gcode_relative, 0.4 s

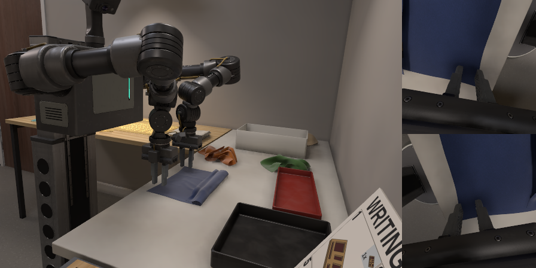R 339 -37 808, 0 0 -100, 100 0 0, 25. L 343 165 807, 1 0 -100, -100 1 -1, 25. Base. Camera 765 -765 1161, -36 91 -22, 93 38 5

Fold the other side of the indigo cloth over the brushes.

T1 G91 G1 X-3.8 Y0.0 Z-0.8
T2 G91 G1 X-3.7 Y0.3 Z-0.3
